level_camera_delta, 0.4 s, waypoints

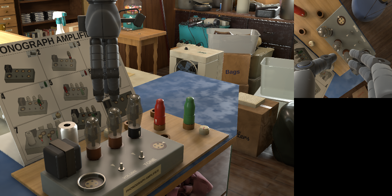R -85 253 692, 2 100 -6, 9 -6 -99, 30, tips 0 -27 177, 15 26 178, -15 26 178. Camera 458, 0 37 93, 100 0 0

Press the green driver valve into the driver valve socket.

R615513616500497500501t500500500m500500500
